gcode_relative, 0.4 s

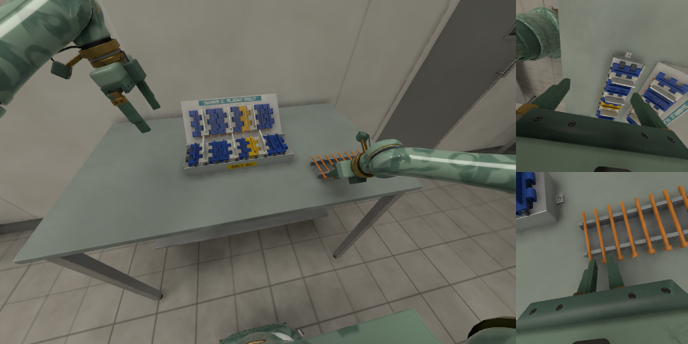R 513 -367 907, 58 1 -81, 1 -100 0, 19. L 617 175 1128, 0 -21 -98, 100 0 1, 110. Base. Head -11 46. Camera 158 -16 1342, 68 -14 -72, -20 -98 0

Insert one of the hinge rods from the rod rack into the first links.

T1 G91 G1 X1.7 Y-32.2 Z-15.5 A0.1 B0.5 C0.0 S18.5
